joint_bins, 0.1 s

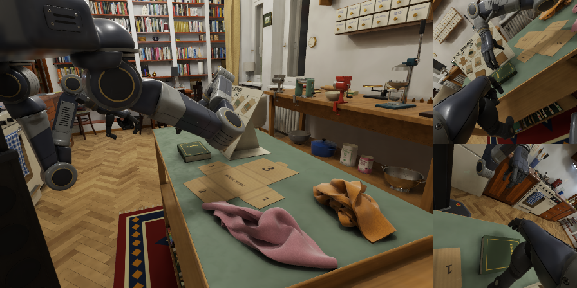R joints 29 64 -52 69 88 -105 -74, 495 -122 110, -1 0 -100, -34 94 0, 96, tips 15 -26 115, 21 119 115, 4 121 117, -12 121 113, -28 116 93. L joints -42 13 27 143 14 -114 -17, 317 74 128, 10 -8 -99, -75 65 -12, 37, tips 14 -11 113, 15 -83 114, 7 -44 74, -10 -40 66, -21 -39 59. Torso joints 535. Base. Camera -268 -640 368, 83 46 -32, 48 -88 -4

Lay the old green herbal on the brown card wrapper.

120 134 125 115 131 124 113 255 128 128 128 128 128 128 128 128 128 128 128 128 128 128 128 128 127 128 128 128 129 128 100 128 128 128 128 128 128 128 128 128 128 128 128 128 128 128 128 128 128 128
